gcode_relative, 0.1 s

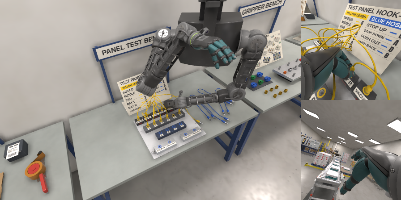R 439 58 738, 47 60 -65, 63 28 72, 96, tips 15 -12 123, 21 106 124, 4 106 125, -13 107 122. L 32 -229 80, -64 -5 -77, -17 98 8, 2, tips 14 -34 125, 16 -58 126, 7 -45 63, -10 -43 56. Base. Camera 1067 -33 1109, -70 -24 -68, -25 97 -9

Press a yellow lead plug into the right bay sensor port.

T2 G91 G1 X-0.1 Y-0.1 Z-0.7 A0.0 B0.0 C0.0 S0.0
